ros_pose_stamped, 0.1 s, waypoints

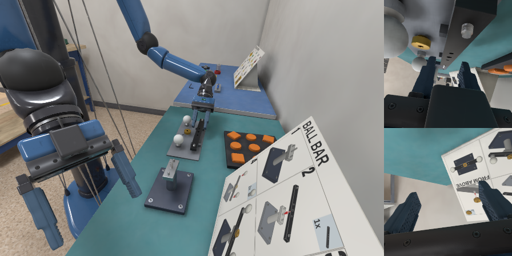R 558 -440 199, 68 -31 -66, 41 91 -1, 94. L 546 75 54, 12 -74 -66, 99 16 0, 40. Base. Camera 717 -539 435, -27 81 -53, 93 35 6
right_pose: {position: {x: 0.5579, y: -0.4397, z: 0.1995}, orientation: {x: 0.187, y: 0.892, z: -0.092, w: 0.402}}
right_gripper: {position: 0.0940}
left_pose: {position: {x: 0.5462, y: 0.0754, z: 0.0542}, orientation: {x: 0.592, y: 0.692, z: -0.268, w: 0.315}}
left_gripper: {position: 0.0396}
base: {forward: 0.0000, left: 0.0000, turn_left: 0.000}

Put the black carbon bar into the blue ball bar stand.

right_pose: {position: {x: 0.5574, y: -0.4386, z: 0.1990}, orientation: {x: 0.192, y: 0.891, z: -0.091, w: 0.402}}
left_pose: {position: {x: 0.5469, y: 0.0722, z: 0.0388}, orientation: {x: 0.592, y: 0.692, z: -0.267, w: 0.316}}
base: {forward: 0.0004, left: -0.0002, turn_left: 0.000}
